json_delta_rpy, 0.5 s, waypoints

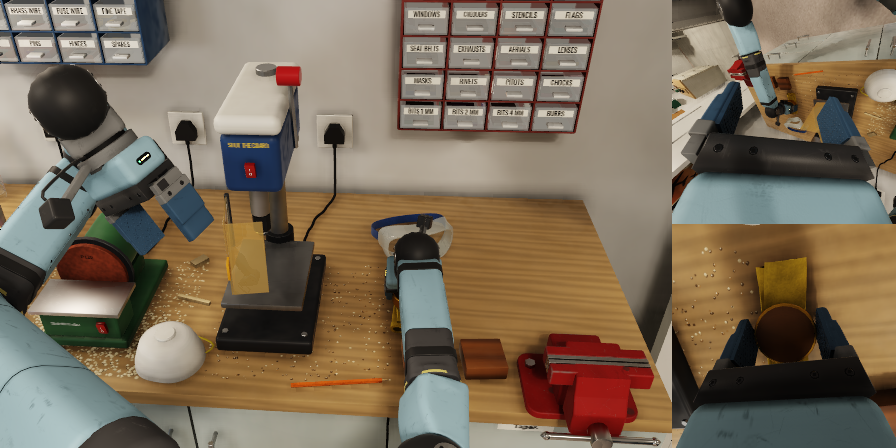R 789 178 36, 37 37 -85, 71 -71 0, 71. L 327 133 406, 29 -45 -85, -24 82 -52, 94. Camera 89 -453 818, 53 64 -56, 76 -65 -2

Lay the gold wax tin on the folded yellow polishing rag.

{"right": {"position": {"x": -0.2, "y": 0.1, "z": 1.6}, "rotation": {"roll": -0.1, "pitch": 0.0, "yaw": 0.0}, "grip": 1.00}, "left": {"position": {"x": 0.2, "y": 0.1, "z": 0.0}}}
